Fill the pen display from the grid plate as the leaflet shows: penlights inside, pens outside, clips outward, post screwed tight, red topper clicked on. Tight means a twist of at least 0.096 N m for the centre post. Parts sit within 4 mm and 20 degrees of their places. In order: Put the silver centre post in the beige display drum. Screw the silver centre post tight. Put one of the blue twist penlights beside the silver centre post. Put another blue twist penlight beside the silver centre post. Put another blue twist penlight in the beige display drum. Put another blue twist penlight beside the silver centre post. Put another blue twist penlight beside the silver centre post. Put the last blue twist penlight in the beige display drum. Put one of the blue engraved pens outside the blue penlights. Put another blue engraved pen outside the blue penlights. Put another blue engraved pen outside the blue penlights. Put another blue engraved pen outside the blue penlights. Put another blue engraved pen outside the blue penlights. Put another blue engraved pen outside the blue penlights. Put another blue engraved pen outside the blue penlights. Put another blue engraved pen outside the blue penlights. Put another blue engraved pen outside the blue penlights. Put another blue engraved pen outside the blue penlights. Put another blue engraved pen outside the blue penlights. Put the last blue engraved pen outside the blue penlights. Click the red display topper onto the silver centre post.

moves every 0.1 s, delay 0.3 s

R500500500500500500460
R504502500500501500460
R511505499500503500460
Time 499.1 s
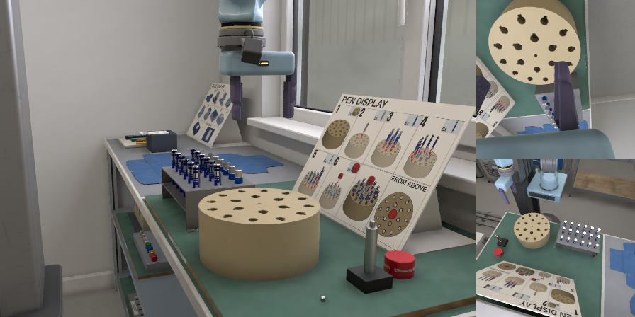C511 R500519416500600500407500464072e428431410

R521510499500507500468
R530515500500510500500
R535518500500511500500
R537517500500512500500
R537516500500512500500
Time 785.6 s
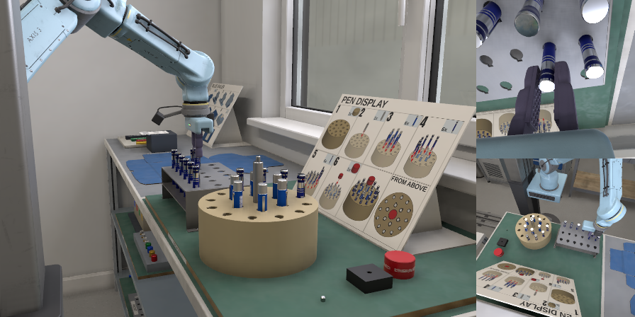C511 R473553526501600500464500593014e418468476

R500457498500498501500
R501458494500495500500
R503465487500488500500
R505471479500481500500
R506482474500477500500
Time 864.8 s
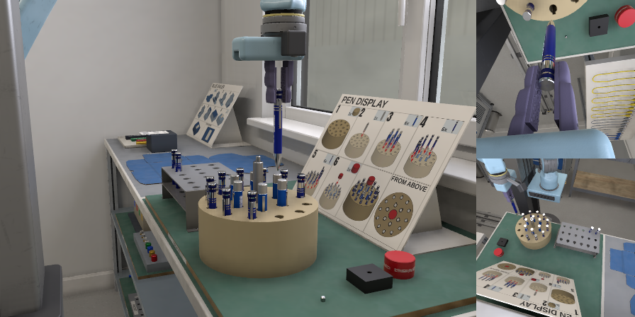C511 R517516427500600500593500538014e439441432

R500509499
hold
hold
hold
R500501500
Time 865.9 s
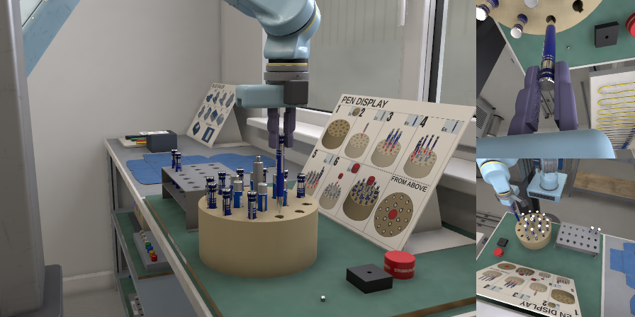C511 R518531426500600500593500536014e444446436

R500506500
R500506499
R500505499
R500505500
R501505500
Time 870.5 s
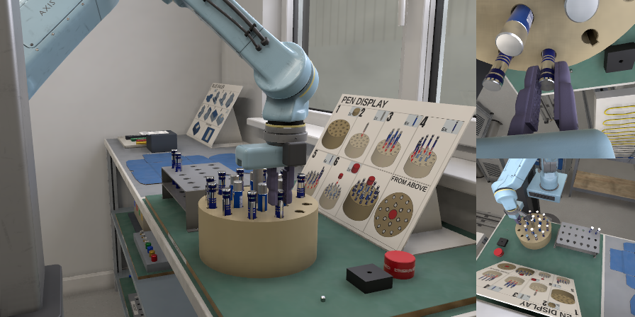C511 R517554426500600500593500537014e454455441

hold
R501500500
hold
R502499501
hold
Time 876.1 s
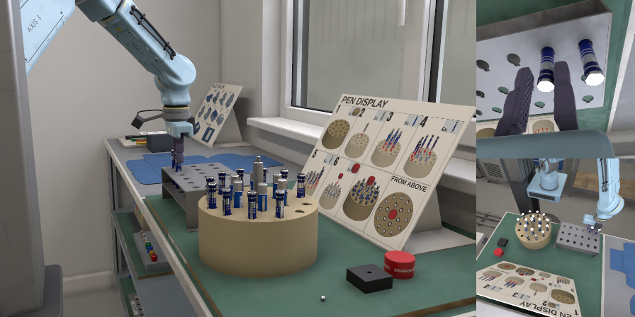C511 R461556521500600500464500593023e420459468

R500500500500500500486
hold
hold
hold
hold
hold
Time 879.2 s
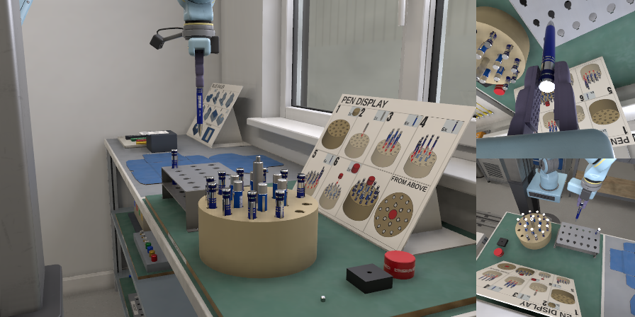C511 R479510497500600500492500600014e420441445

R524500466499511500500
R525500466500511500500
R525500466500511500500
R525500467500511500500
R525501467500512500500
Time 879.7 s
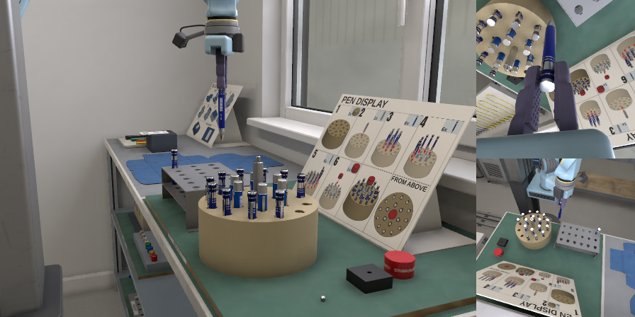C511 R493510479500600500513500599014e424439439

R525501466500512500500
R524500468500511499500
R525499467500511499500
R525500468500511500500
R524500468500512500500
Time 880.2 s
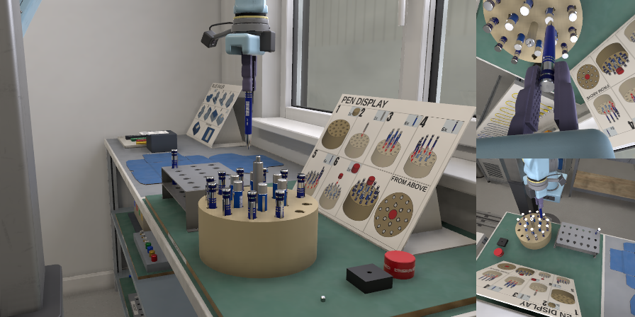C511 R506511460500600500535500594014e430439435

R524501468500512500500
R524503468500511500500
R522513471500509500500
R517524477500508500500
R509534487
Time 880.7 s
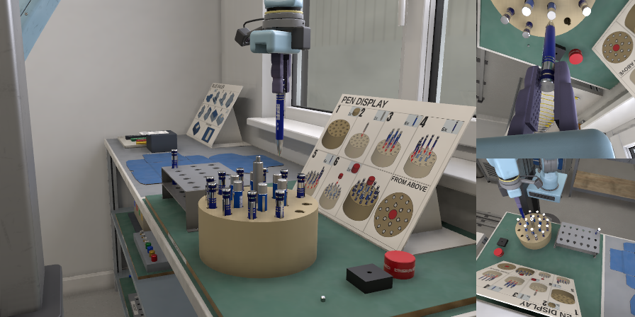C511 R519511442500600500554500584014e439442433

R504537495500502500500
R501529499
R500519500
R499510500
hold
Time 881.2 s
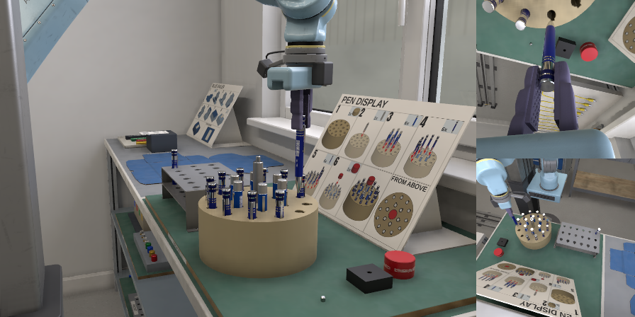C511 R526526434500600500562500578014e448447434

hold
hold
R500501500
R501503500
R501505500
R501506500
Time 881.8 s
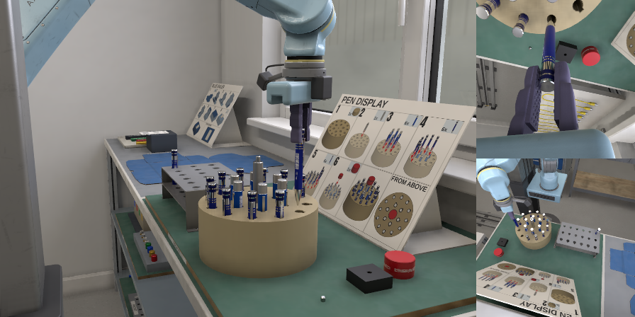C511 R526530434500600500562500578014e450449435

R500505500
R500505500
R500505500
R500506500
R500506500
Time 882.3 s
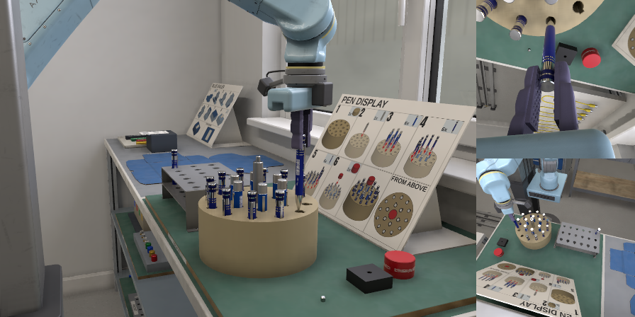C511 R526533434500600500562500578014e451450436

R500505500
R500505500
R500506500
R500506500
R501506500
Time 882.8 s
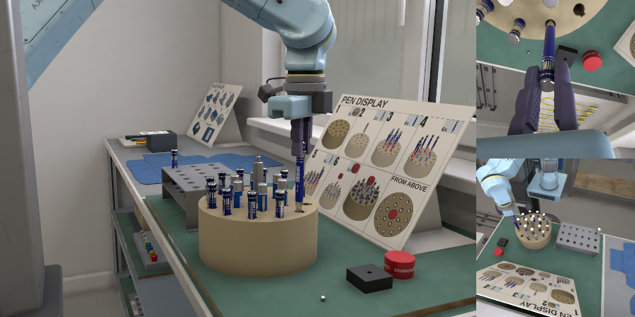C511 R526536434500600500562500578014e452451436

R501506500
R500506500
R500505500
R500505500
R500506500
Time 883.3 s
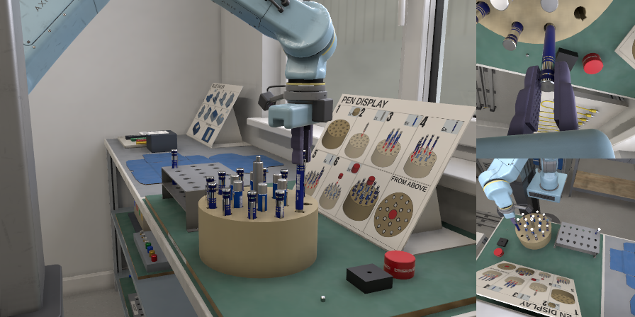C511 R526539434500600500562500578014e453452437

R500506500
R500505500
R501505500
R501506500
R500506500
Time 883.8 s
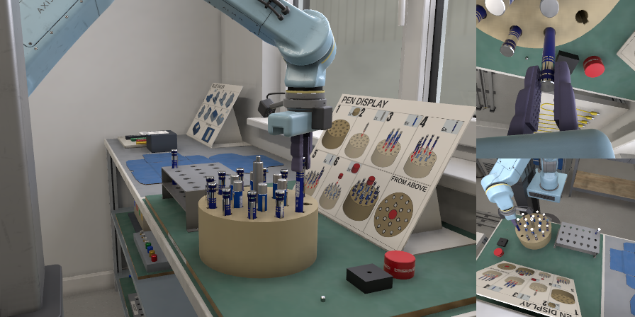C511 R526542434500600500562500578014e454453438

R500505500
R500505500
R500506500
R500506500
R500505500
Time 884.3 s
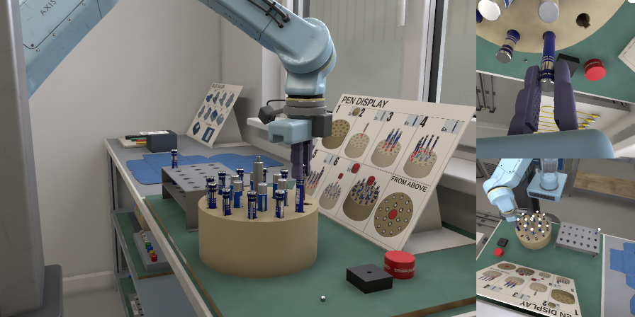C511 R526545434500600500562500578014e455454438

R500505500
R500506501
R500506500
R500506500
R500505500
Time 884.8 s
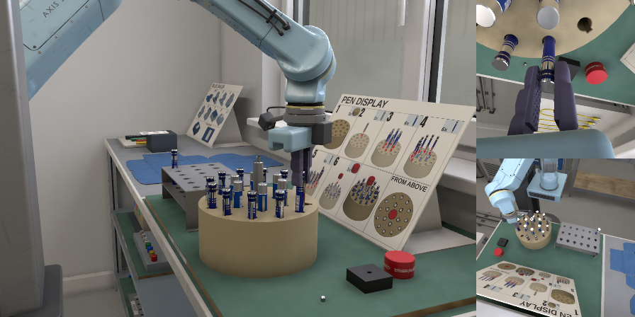C511 R526548434500600500562500578014e456455439

R500505500
R500506500
R499506500
R499505500
R500504500
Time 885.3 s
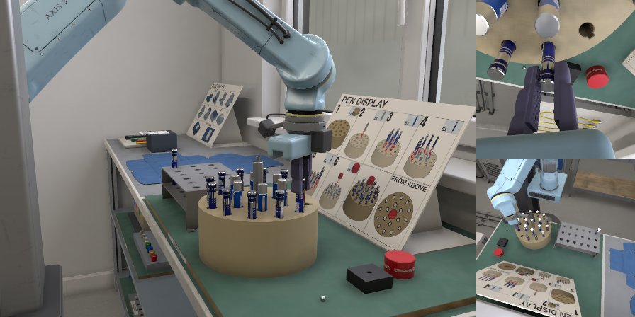C511 R526551434500600500562500578014e457456439

R501504500
R501503500
R500502500
R500502500
R500503500
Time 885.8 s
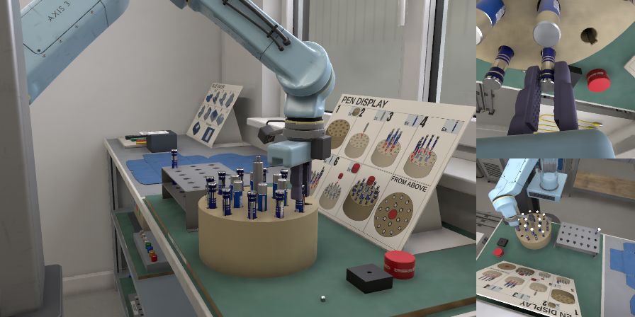C511 R526554434500600500562500578014e458458440

R500500500
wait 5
R500500500500500500514
R500500500500500500509
hold
hold
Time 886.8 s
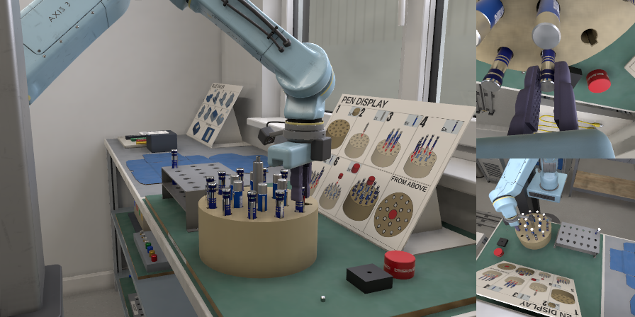C511 R526554434500600500562500578014e459458440

hold
R501499501
R501499502
hold
hold
hold
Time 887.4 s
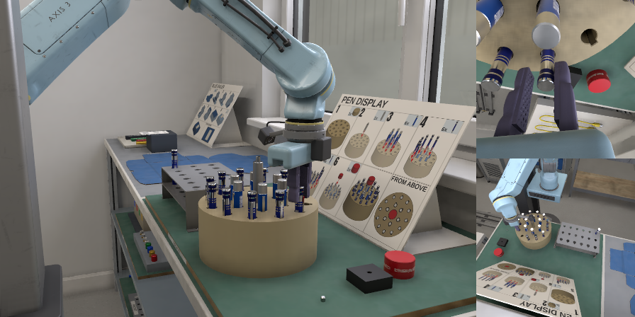C511 R526554434500600500562500578023e459458440

R500493500
R500484500
R499473501500499500500
R497466504500498500500
R491465512500496500500
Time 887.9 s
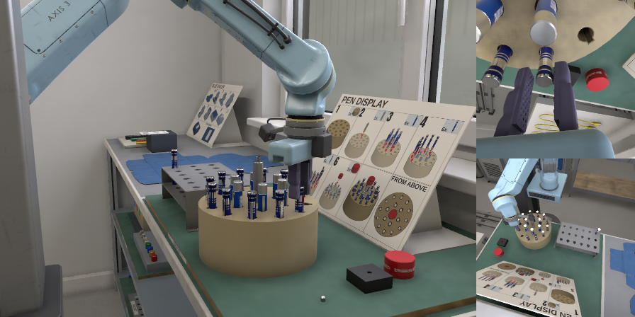C511 R526552434500600500562500578023e458458440

R485471520500494500500
R480484528499492500500
R477494532499490500500
R476500534500490500500
R477501533500490500500
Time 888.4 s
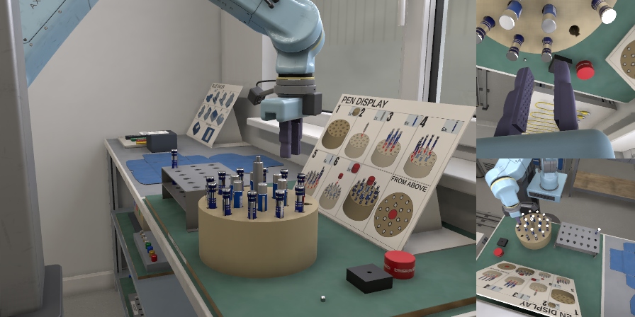C511 R522536441500600500556500583023e449450438

R477501533500490500500
R476501534500490500500
R476501533500490500500
R476501533500489500500
R476501533500490501500
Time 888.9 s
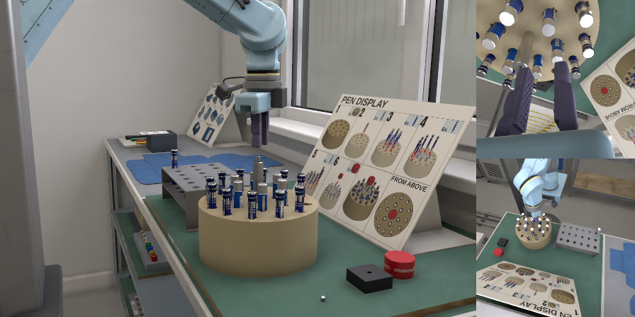C511 R509536459501600500540500592023e439447443

R476501534501490501500
R477501533501490500500
R476501533500489500500
R476502532500490500500
R477502532500490500500
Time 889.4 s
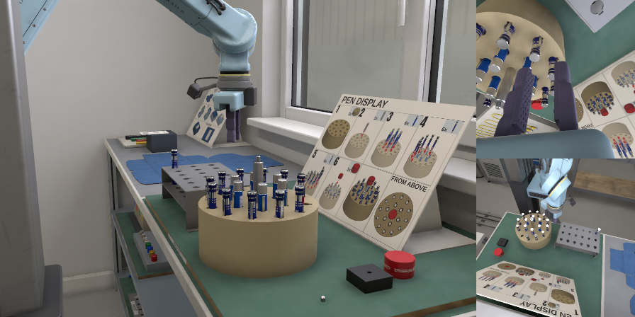C511 R496536478500600500521500598023e431446447

R476501532500490500500
R476501532500490500500
R477501533500490500500
R477501534500490500500
R477501534500490500500
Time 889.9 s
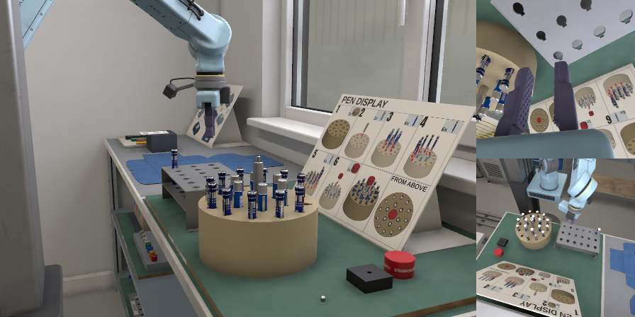C511 R483537495500600500502500600023e425447452

R477501533500490500500
R476501533501490500500
R476501532501490500500
R477502533500489500500
R478505532500490500500
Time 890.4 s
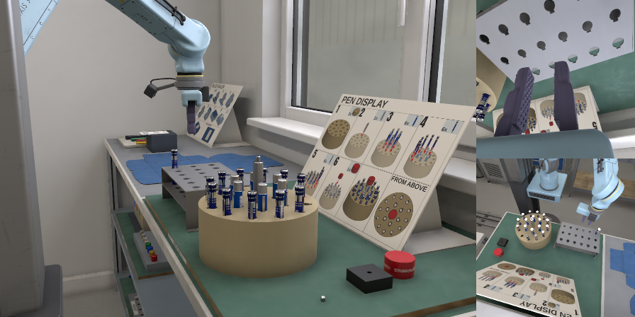C511 R470537514500600500483500598023e420451459

R482515525500492500500
R486525519500494500500
R492525511
R498519503
R500509499
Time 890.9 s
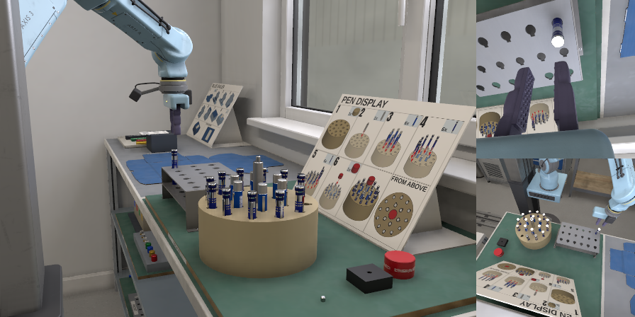C511 R459542529500600500465500594023e416457467

hold
hold
hold
R501502501
R501505501
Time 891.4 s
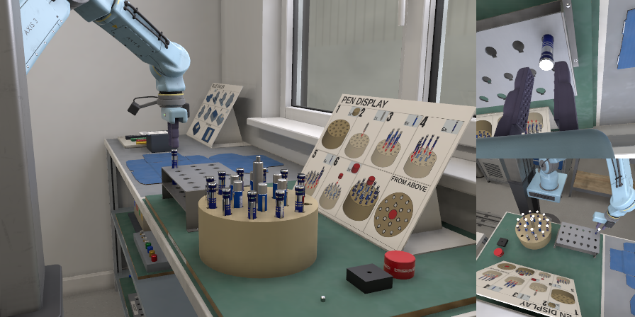C511 R457549531501600500464500593023e416461471

R501509500
R501512499
R500513500
R500512500
R500509499
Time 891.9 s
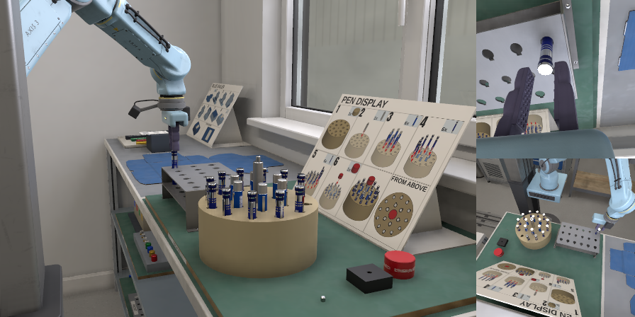C511 R458551531500600500464500593023e416462471

R501506498
hold
hold
hold
R500500500500499500486
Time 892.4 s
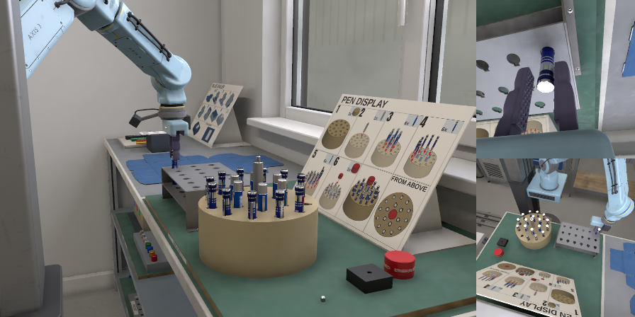C511 R458556531500600500464500593023e417465473

hold
hold
hold
hold
R500500500500500500495
hold
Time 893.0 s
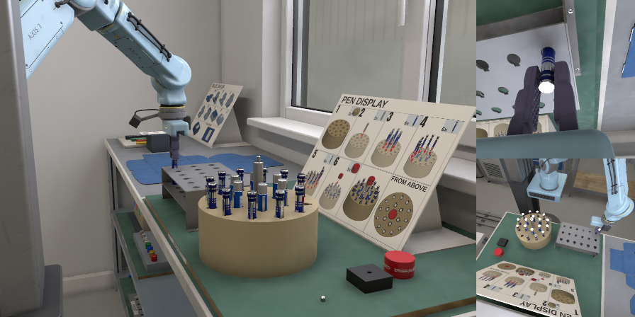C511 R458556531500600500463500593014e417465473

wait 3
R500492500
R500483500
R500472500
R500464500
R500459500
R501459500
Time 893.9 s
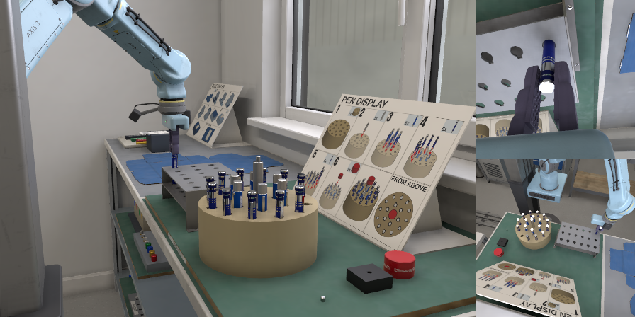C511 R458552531500600500464500593014e417463472

R502459498500501501500
R504460494
R510464487500502500500
R516471481500503500500
R521481474500504500500
